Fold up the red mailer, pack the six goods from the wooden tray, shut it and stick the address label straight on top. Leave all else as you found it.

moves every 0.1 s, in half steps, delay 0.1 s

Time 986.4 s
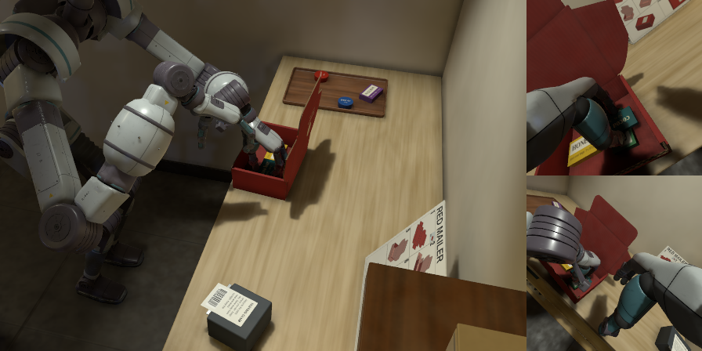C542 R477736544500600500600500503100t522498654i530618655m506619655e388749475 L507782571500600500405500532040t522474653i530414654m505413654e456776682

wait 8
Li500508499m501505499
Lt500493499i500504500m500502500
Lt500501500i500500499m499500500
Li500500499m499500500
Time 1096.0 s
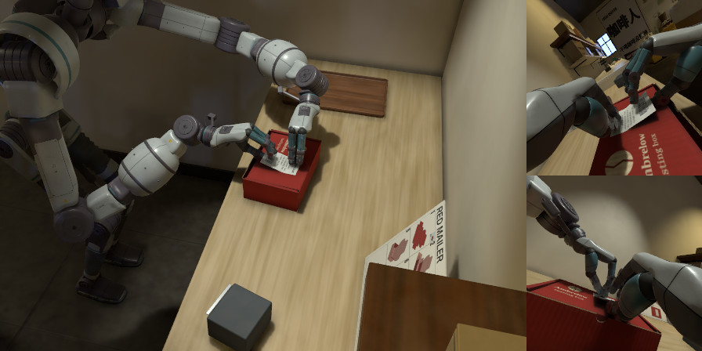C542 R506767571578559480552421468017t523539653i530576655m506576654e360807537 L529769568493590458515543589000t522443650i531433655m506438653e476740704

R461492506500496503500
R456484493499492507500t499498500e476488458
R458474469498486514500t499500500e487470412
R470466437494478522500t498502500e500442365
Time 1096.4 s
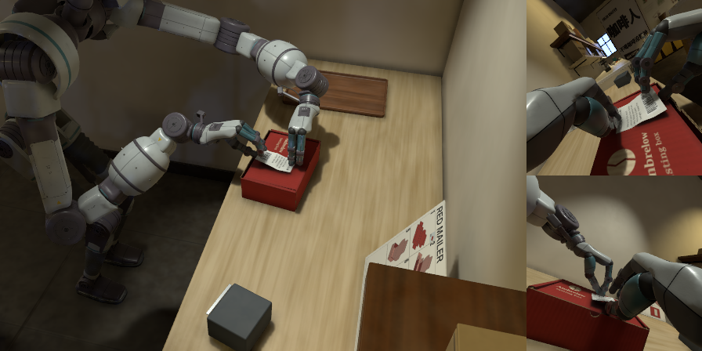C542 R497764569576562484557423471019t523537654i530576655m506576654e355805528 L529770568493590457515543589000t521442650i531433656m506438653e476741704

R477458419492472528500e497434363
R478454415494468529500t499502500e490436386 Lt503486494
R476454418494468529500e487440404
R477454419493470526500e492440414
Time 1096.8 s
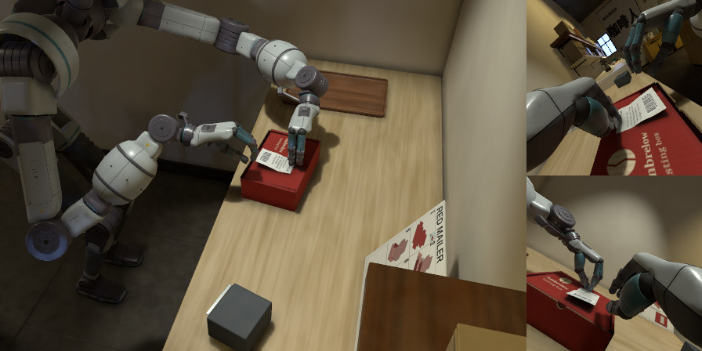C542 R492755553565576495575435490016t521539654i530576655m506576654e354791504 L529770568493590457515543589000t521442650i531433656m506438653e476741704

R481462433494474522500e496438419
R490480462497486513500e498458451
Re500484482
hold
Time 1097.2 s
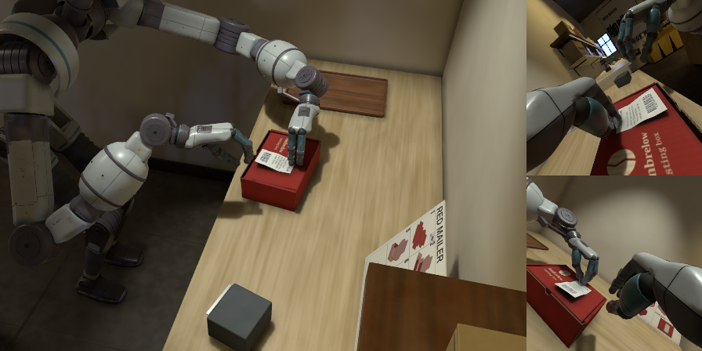C542 R488750544558582500582442501016t521539654i530576655m506576654e353783493 L529770567493590457515543589000t521442650i531433656m506438653e476741704

R504504498502500501500
hold
R504502498
hold
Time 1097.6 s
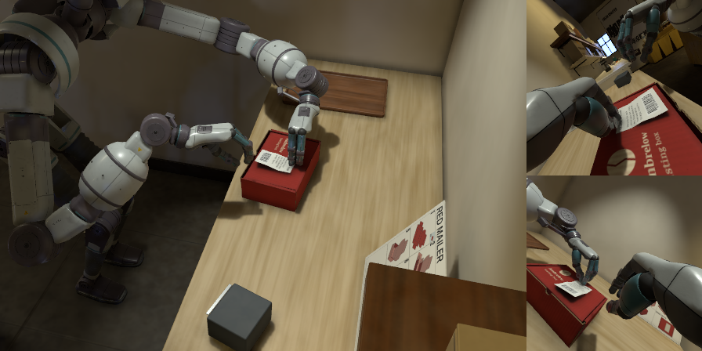C542 R488750545557582501582443501016t521539654i530576655m506576654e353783492 L529770567493590457515543589000t521442650i531433656m506438653e476741704

L503522500
L501512498
L501500498
L503488500
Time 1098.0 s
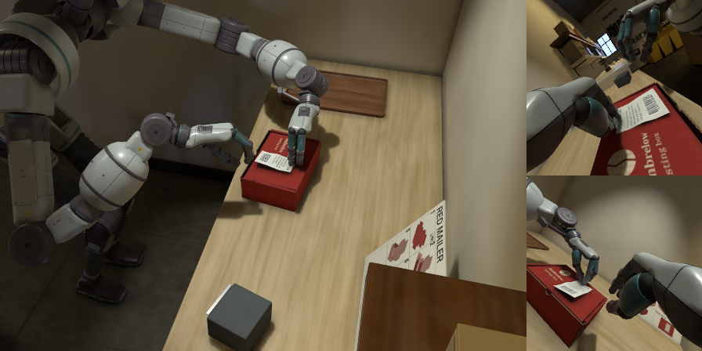C542 R488750544557582501582443501016t521539654i530576655m506576654e353783493 L529769567493590458515543589000t521443650i531433655m506438653e476740704

L502478501e506484502
L500478500e506482502
hold
hold
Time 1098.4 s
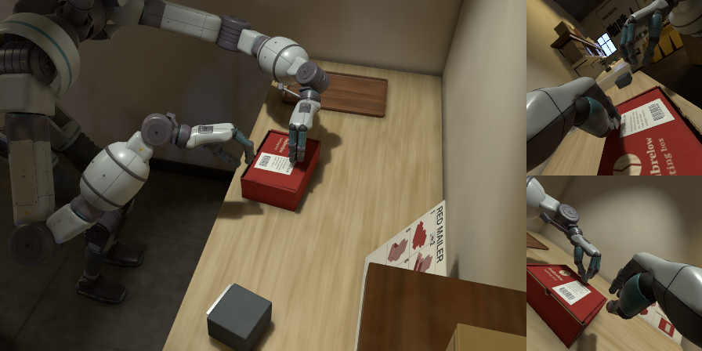C542 R488750545557582501582443501016t521539654i530576655m506576654e353782493 L529766567493591458515543589000t521444651i530434655m506439653e477738704

R501502498
hold
L489502498500502500500
L475504492
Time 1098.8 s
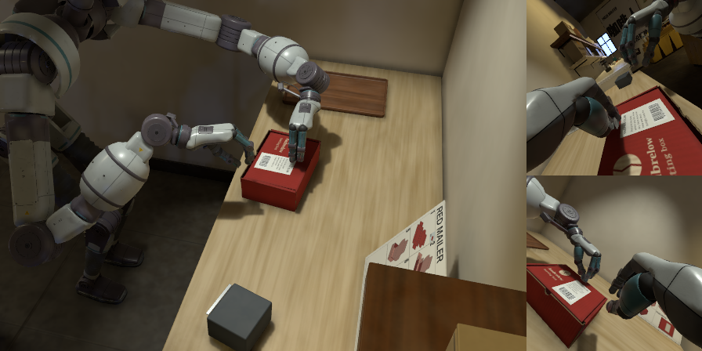C542 R489750544557582501582443501016t521539654i530576655m506576654e353782493 L528766567493590458515543589000t521444651i530434655m506439653e477738704

L469506487500504500500
L472508486500504500500
L482512493
L493518499
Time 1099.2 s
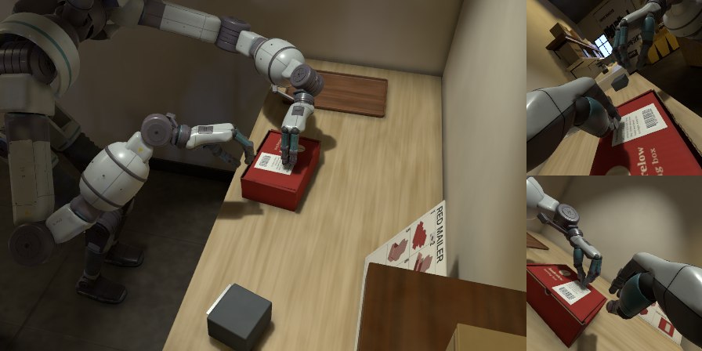C542 R489750544557582501582443501016t521539654i530576655m506576654e353782493 L523768565492591458517542589000t521444651i530434655m506439653e476740704

L500522506
L503522508
L503518505t503484493
hold
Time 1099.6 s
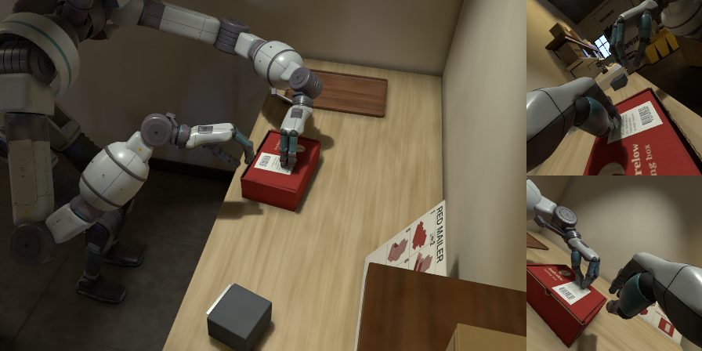C542 R488750544557582501582443501016t521539654i530576655m506576654e353782493 L523770565492590458517543589000t521442650i531433655m506438653e475741705

L501504498
L497492495
L482482500e505484512
L465476510
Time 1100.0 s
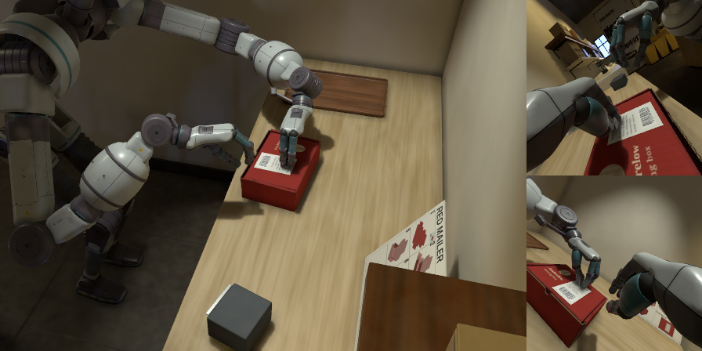C542 R489750544557582501582443501016t521539654i530576655m506576654e353783493 L521768565492591458517543589000t521443651i530434655m506439653e476740706

L456486517
L457502516
L475516510
L492522506
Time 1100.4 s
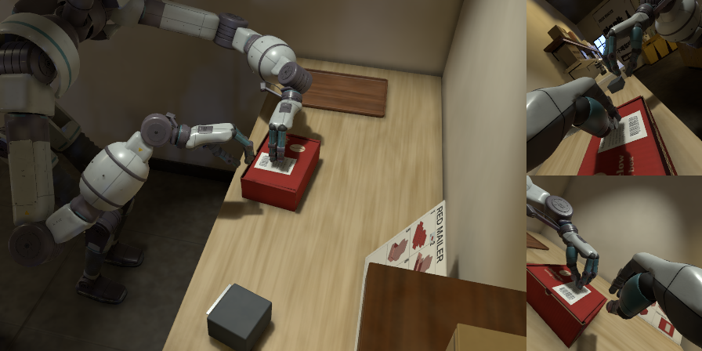C542 R488750544557582501582443501016t521539654i530576655m506576654e353783492 L514767568493591458517542589000t521443651i530434655m506439653e474740711

L503524505
L503522508
L502516507
hold
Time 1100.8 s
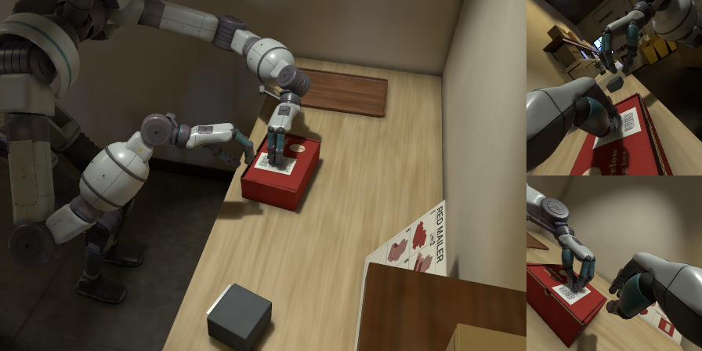C542 R488750544557582501582443501016t521539654i530576655m506576654e353783492 L514770569492590458517543589000t521442650i531433655m506438653e473742712

hold
L503520505
L503524508
L503524508503498500500
L502522504
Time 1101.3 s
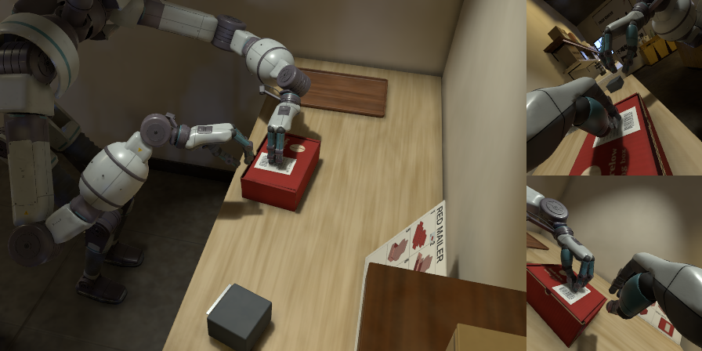C542 R488750544557582501582443501016t521539654i530576655m506576654e353783492 L514770569493590457517543588000t521441650i531433656m506437654e472742713

L500506497e506490500
L495490493503500503500e508482497
L480480499e503484508
L464476508e498486524
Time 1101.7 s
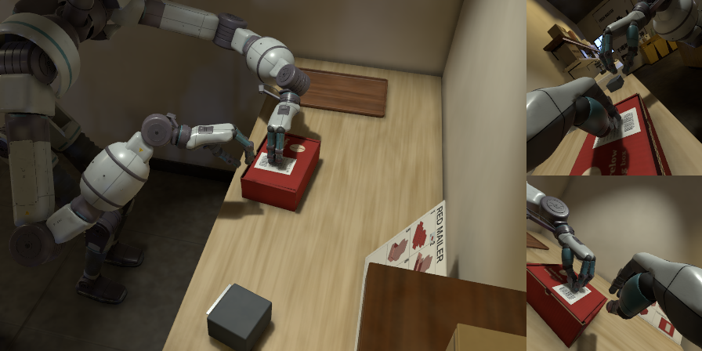C542 R489750544557582501582443501016t521539654i530576655m506576654e353782493 L512768569492591458516542589000t521443650i531433655m506439653e473740714

L457490516
L460502516
L477516509
L495524506
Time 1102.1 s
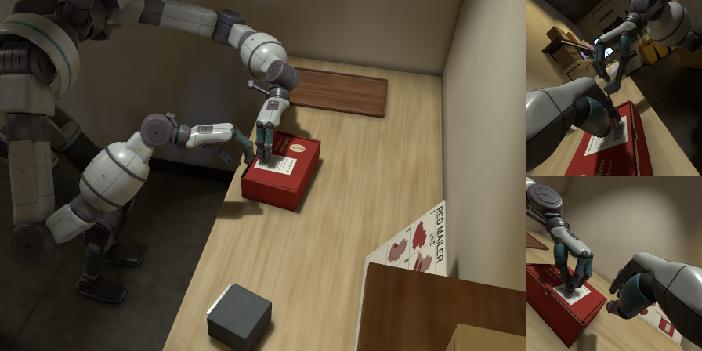C542 R489750544557582501582443501016t521539654i530576655m506576654e353783492 L504768572493591458516542589000t521443650i531433655m506439653e471740719

L503528508
L504526511
L504522511
hold
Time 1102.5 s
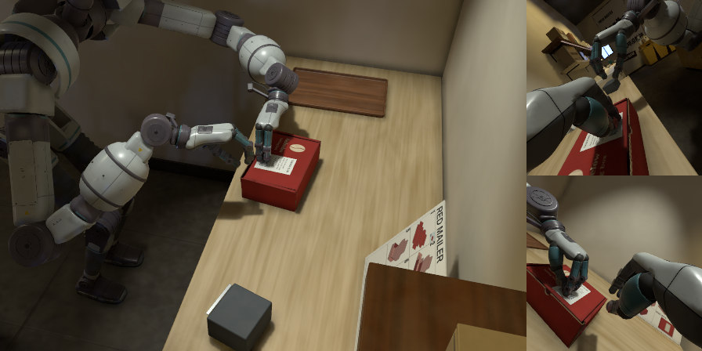C542 R488750544557582501582443501016t521539654i530576655m506576654e353783492 L504770573493590458517543589000t521441650i531433655m506437654e470742720

hold
L503522503
hold
hold
R499490486499500507500t500498500i500503500m499503501 L501496496t503492496i499514494m500502498
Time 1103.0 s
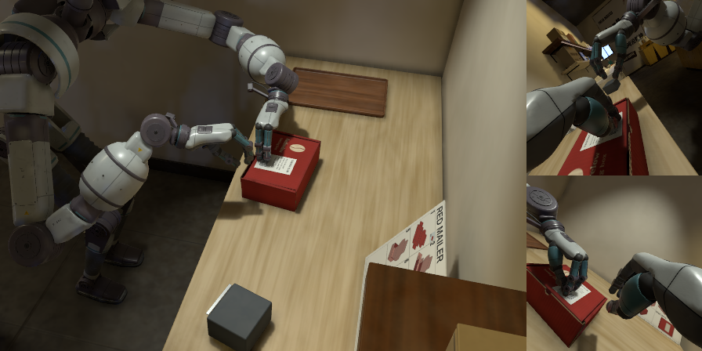C542 R488750544557582501582443501016t521539654i530576655m506576654e353783493 L505770573493590457517543589000t521441650i531433656m506437654e470742720

R496480470500500516500t500494500i500506500m499506501 L499470492t501515503i500492500m500488502e514474496
R495474464500500518500t500491499i500509499m500509500 L501438496502498501500t501538504i501468500m499464503e517458502
R492474464500502518500t500489499i500511500m500511500 L504420511503494500500t500543504i501464501m499457504
R491474468500502518500t500489500i500512500m500511500 L510422540509478502500t501535502i499474500m500471500
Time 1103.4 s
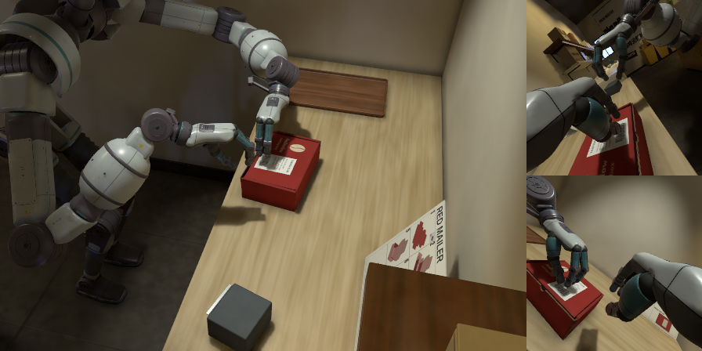C542 R487746538548588500588452501033t521531653i530584654m506585654e358774484 L505760573493591459515542590043t522471654i531408656m505408657e472735721

R492474467500500518500t500488500i500512500m500512500 L521434568516460503500t500522499i498484498m501486498
R493474468501500520500t500488500i500511500m500511500 L527442582519450503500t500511499m501494498
R492472467501502520500t500488500i500511500m500511500 L526450583520448504500
R493474465500502518500t500488500i500511500m500511500 L527452582520446504500e482426561
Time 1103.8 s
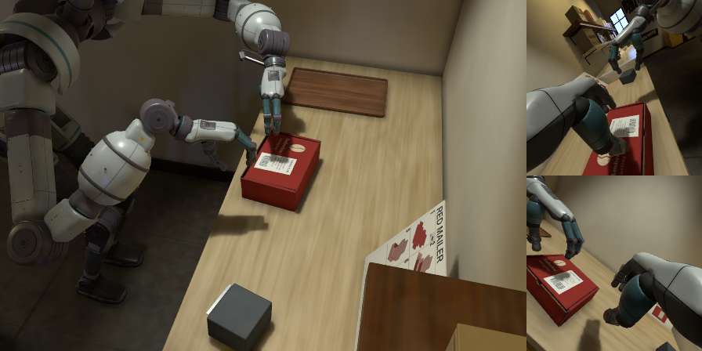C542 R485740531535594500594465500061t521517653i530599655m506599654e363765478 L510747590502595470483530594079t521492653i530393654m506393655e470719736

R493476465500500518500t500490500i500509500m500509500 L530452579520446504500e484432549
R495476466499500520500m500506500 L530454576520448504500
R495476469498500517500 L528460569519452503500
R497486482501500511500i500501500 L517476544513470503500
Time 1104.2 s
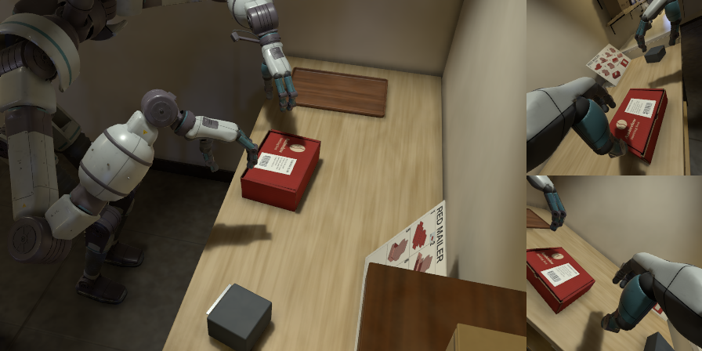C542 R483735523523597500597477500079t521508653i530608655m506608654e368756473 L517738606508599486448516584080t521493653i530392654m506392655e466707745

R498496493 L505490515
hold
hold
R500500500
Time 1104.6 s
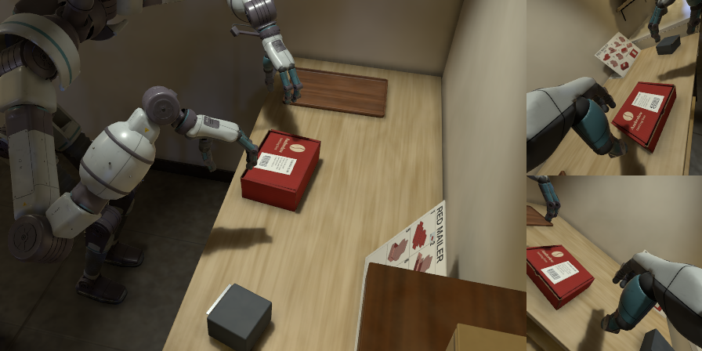C542 R482735523521598500598479500080t521507653i530608655m506608654e368755472 L517737608508599488444514581080t521493653i529392654m506392655e466706745

hold
hold
hold
hold
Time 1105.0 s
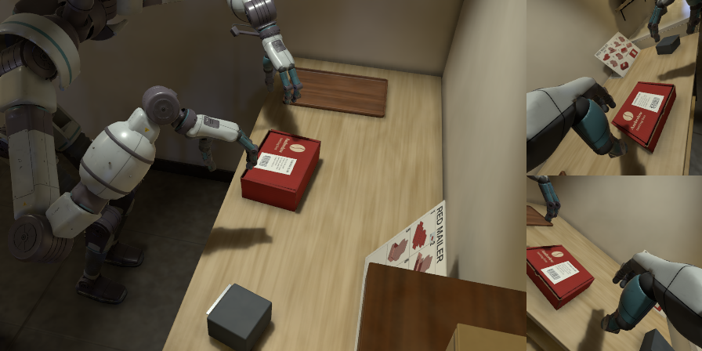C542 R482735523521598500598479500080t521507653i530608655m506608654e368755472 L517737609508599489444514582080t521493653i529392654m506392655e467706745

hold
hold
hold
hold
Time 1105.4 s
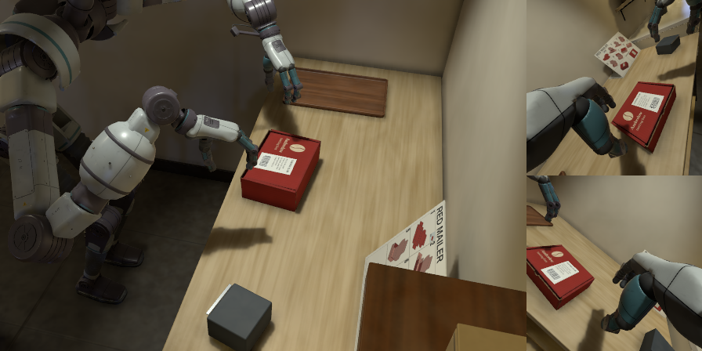C542 R482735523521598500598479500080t521507653i530608655m506608654e368755472 L517737608508599489444514582080t521493653i529392654m506392655e467706745

done
